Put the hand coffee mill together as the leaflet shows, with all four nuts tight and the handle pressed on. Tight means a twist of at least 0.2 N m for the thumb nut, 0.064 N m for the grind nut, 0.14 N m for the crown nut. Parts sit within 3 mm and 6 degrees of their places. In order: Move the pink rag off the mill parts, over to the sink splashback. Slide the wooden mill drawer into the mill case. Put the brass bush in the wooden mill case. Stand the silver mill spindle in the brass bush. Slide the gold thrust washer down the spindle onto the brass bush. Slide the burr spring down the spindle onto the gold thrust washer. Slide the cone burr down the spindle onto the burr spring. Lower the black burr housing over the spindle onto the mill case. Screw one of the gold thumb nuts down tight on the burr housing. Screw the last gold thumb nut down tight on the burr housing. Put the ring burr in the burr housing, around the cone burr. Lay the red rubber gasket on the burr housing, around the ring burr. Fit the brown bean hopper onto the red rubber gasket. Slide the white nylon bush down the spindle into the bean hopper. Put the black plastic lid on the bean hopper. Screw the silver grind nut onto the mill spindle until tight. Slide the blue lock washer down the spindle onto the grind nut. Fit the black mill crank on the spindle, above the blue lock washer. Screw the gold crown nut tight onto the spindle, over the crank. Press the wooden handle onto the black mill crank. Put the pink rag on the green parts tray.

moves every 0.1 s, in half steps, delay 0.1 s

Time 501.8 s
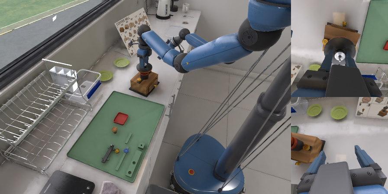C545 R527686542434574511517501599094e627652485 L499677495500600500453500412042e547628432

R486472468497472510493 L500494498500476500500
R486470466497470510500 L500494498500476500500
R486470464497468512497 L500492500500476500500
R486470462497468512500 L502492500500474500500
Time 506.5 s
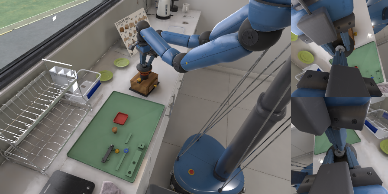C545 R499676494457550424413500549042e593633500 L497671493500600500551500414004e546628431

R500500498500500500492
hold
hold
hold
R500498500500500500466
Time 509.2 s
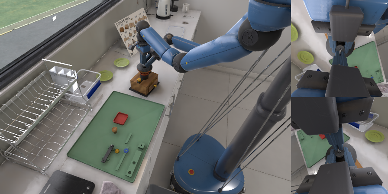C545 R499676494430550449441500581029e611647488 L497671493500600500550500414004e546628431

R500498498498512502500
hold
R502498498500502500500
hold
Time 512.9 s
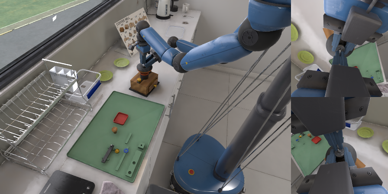C545 R499676494420550466461500592029e618650483 L497671493500600500550500414004e546628431

R500498498498522502500
R500498498498522500500
R500498498500520500500
R500498498500520500500
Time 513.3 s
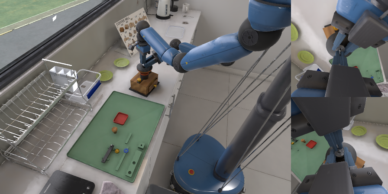C545 R499676494416550480477500597029e623652479 L497671493500600500550500414004e546628431

R500498500500522502500
R500498500500522502500
R502498498500516500500
R502498498500512500500
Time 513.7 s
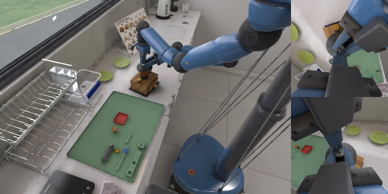C545 R499676494413550494493500600029e626653476 L497671493500600500550500414004e546628431

hold
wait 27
R500496498500500502514
R500496498500500502513
hold
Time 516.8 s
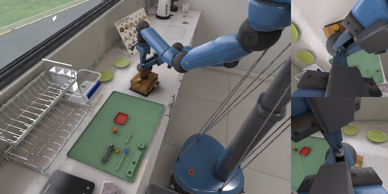C545 R499676494413550497497500600029e627653476 L497671493500600500550500414004e546628431

hold
hold
hold
hold
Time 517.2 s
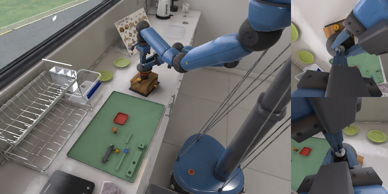C545 R499675494413549497496500600042e627653476 L497671493500600500551500414004e546628431

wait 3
R500500500
R500502500500500498500
hold
hold
R506496501 L500500500500500500514
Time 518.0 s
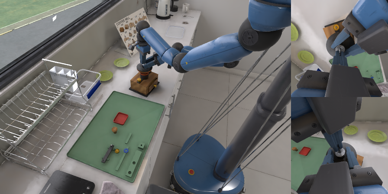C545 R499676494413550497496500600042e627653476 L497671493500600500551500414004e546628431

R514492500 L500498500500500500508
R524488499 L500490500
R530484500500500500504 L498482498500500500511
R530480502 L488482482498498504500
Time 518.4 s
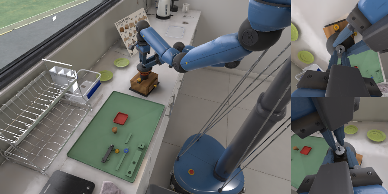C545 R502674494413550497496500600042e629654475 L497670493500600500551500414016e546628432

R530480502 L476488463495496507515
R530480502 L463502441493492511500
R532484502500500500505 L455516426490490515520
R533488510498502498500 L460526417490486515500
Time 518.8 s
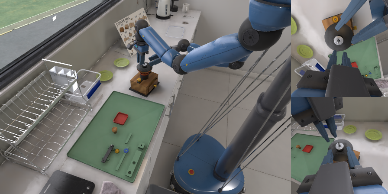C545 R509670495413550497496500600047e636655474 L490669483494600496554500416032e545631426

R534494522499504494497 L470532416490484513500
R529500540499508488500 L480536415491480511500
R526508555500512484500 L486536418493478509500
R521514561498512484507 L486536418493478507500
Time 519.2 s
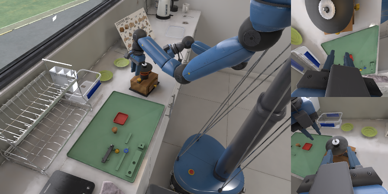C545 R515669500416554499500501600047e638655474 L485675467486598489563500423032e548637419

R519514561498512484500 L484538417491478507505
R519514561498514484500 L486538418491476507500
R521514559498514482500 L488534418493478507500
R519512559500512482500 L490530414493480505500
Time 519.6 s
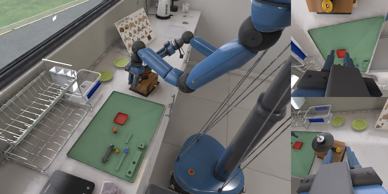C545 R520672513423564506509502600044e635654476 L481683449484597481576500435032e551643410

R517512556500512484500 L491526410493480505504
R511518556500510486500 L491520408493482505497
R503524557499508488500 L491514406494484503500
R490524553 L493512407492484503500
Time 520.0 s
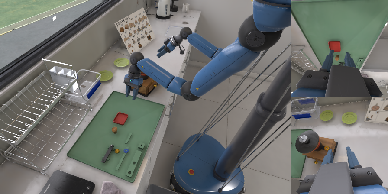C545 R523675526432573512518501598044e630653480 L479689429483595474585500447037e555647401

R480526546500502498500 L495512409492484503500
R478522536500502498500 L495510409494484501500
R481514524 L495506409494484501500
R491506511 L495508409494484503500
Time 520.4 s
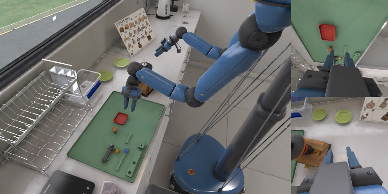C545 R520681536435575513520500598044e623652485 L478692409486593467591499458034e558649394

L493510408494486503500
L493512408494486503500
L495514411492484503500
R500500500 L494522415494486503500
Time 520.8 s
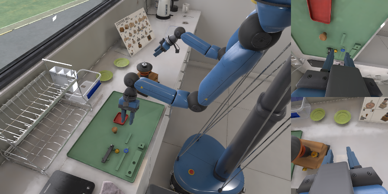C545 R519681537435575513520500598044e622651486 L476695386488591461595499470034e560651388

L496530421494488501500
L496536433496492502500
L496542449498496502500
L497550461498498502500
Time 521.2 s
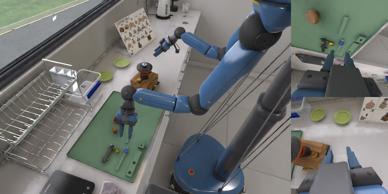C545 R518682537435575513520500598044e622651486 L475702370490590457597500478034e560651384

L498554468
L499544476
L500532484
L499516492
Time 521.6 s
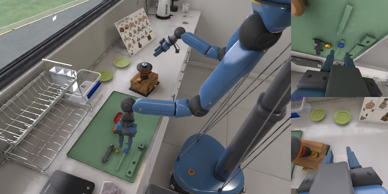C545 R519682537435575513520500598044e622651486 L475712364490589456598500478034e560651383

hold
hold
hold
L502504500
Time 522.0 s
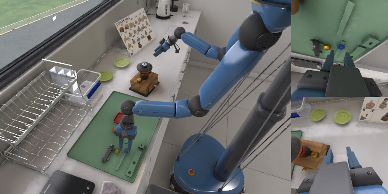C545 R519682537435575513520500598044e622651486 L475714363490589456598500478034e560651383

L502508500
L502512500
L502516500
L502518500
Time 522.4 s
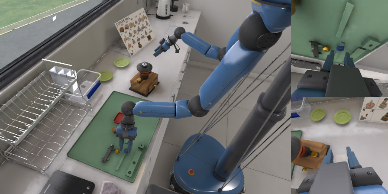C545 R519682537435575513520500598044e622651486 L475716363490589456598500478034e560651383

L500518500500500500503
L500514500
L500510500
hold
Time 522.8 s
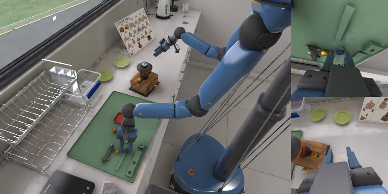C545 R519682537435575513520500598044e622651486 L475719363490589456598500478037e559651383

L500500500500500500496
hold
hold
hold
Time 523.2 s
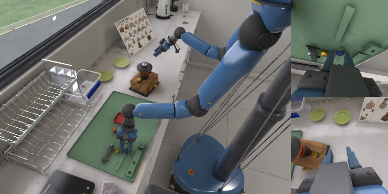C545 R519682537435575513520500598044e622651486 L475720363490589456598500478033e559651383

hold
L500498500500500500497
L500496500500500500495
L502496500
hold
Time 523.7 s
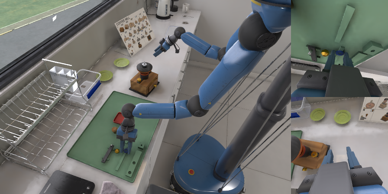C545 R519682537435575513520500598044e622651486 L475719363490589456598500478028e559651383

hold
hold
L500500500500500500472
hold
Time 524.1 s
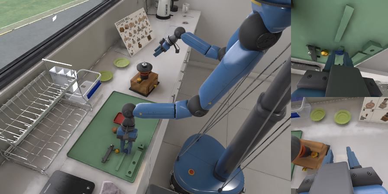C545 R519682537435575513520500598044e622651486 L475719363490589456598500478023e559651383

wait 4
L500498498500500500514
L500498498500500500510
L500500500
hold
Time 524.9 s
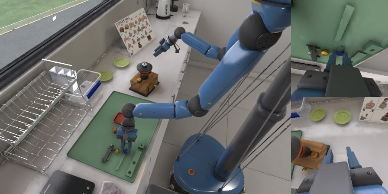C545 R519682537435575513520500598044e622651486 L475719363490589456598500478023e559651383

hold
hold
hold
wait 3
L500500496
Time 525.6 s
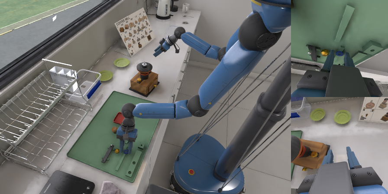C545 R519682537435575513520500598044e622651486 L475719363490589456598500478033e559651383

L499502494
L499504492
L499502492
hold
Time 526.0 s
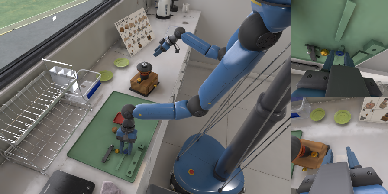C545 R519682537435575513520500598044e622651486 L475720361490589456598500478033e559651382

hold
hold
L500500500500500500494
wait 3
L500498500500500500494
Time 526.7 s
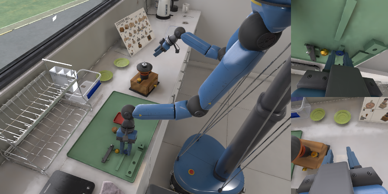C545 R519682537435575513520500598044e622651486 L475720361490589456598500478027e559651382

hold
L500500500500500500494
hold
hold
hold
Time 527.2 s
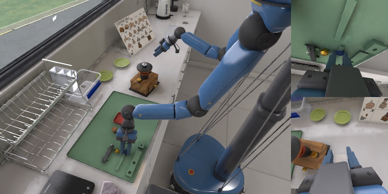C545 R519682537435575513520500598044e622651486 L475720361490589456598500478024e559651382

L500484498
L500468498
L502452502
L503442510500502500500
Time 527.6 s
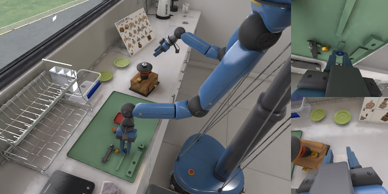C545 R518682537435575513520500598044e622651486 L475715361490589456598500478024e559651382

L506442533500510500500
L507448555500516500500
L507456571500520500500
L510464582500522498500
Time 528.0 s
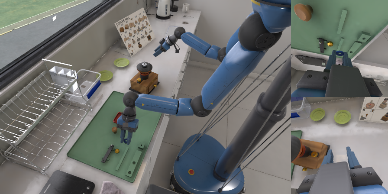C545 R519682537435575513520500598044e622651486 L476703370486589457595501470024e563652384

L512468586500524498500
L509468588500524500500
L509468590500524500500
L509468590500524500500
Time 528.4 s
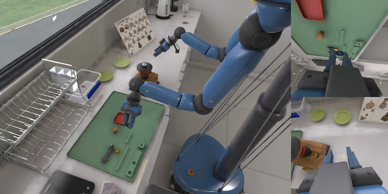C545 R519682537435575513520500598044e622651486 L478695392478589460587500451024e566652388

L509468590502524500500
L511470590502526498500
L511470590500526498500
L509470590500524500500
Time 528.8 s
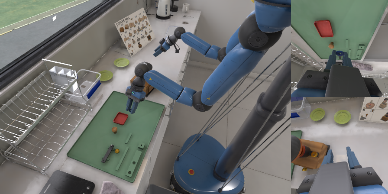C545 R519682537435575513520500598044e622651486 L480689409472589465578500437024e566652391

L509468588500524500500
L508464588502524500500
L508466588502524500500
L510470586500524500500
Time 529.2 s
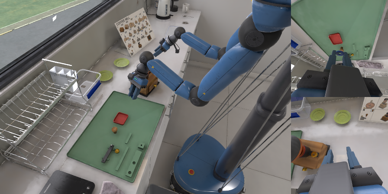C545 R519682537435575513520500598044e622651486 L482681431465589472563500422024e563650399

L510470586500524500500
L510468586500524498500
L509468588500524498500
L509468592502526500500
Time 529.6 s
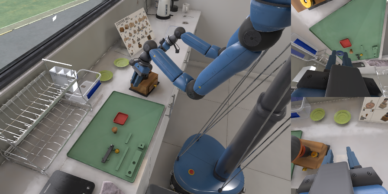C545 R519682537435575513520500598044e622651486 L484675448461589477550499413024e561648406

L509470592502526500500
L513472592500524500500
L517474589500520500500
L520478585502518500500
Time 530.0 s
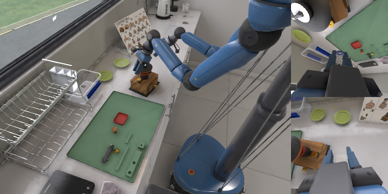C545 R519682537435575513520500598044e622651486 L487669468458589485533499406024e558643416

L521484575502514500500
L524490565500508500500
L527494560
L529498556
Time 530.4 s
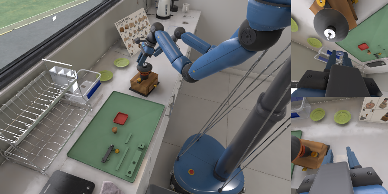C545 R519682537435575513520500598044e622651486 L491666484457589488525499403024e557638425

L528504548
L524508537
L514510520
L503508506
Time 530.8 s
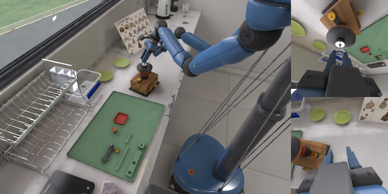C545 R519682537435575513520500598044e622651486 L497667494457589488525499403024e559634432

hold
L500502498
hold
hold
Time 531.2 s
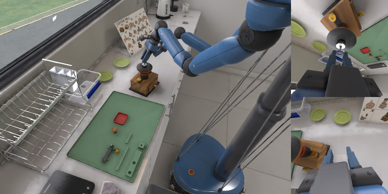C545 R518682537435575513520500598044e622651486 L497668494457589489525500403024e559634432

L500502500
L500504498
L500508498
L498510500
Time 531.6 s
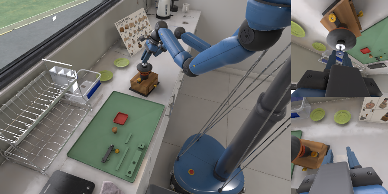C545 R519682537435575513520500598044e622651486 L497669494457589489525500403024e559634432

L498510500
L500510500
L502508500
L502506500
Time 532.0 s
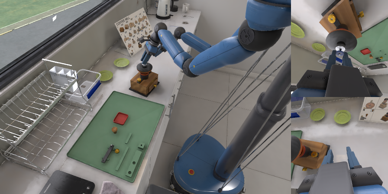C545 R519682537435575513520500598044e622651486 L497671494457589488525500403024e559635431

L500506498
L500506498
hold
L500502500
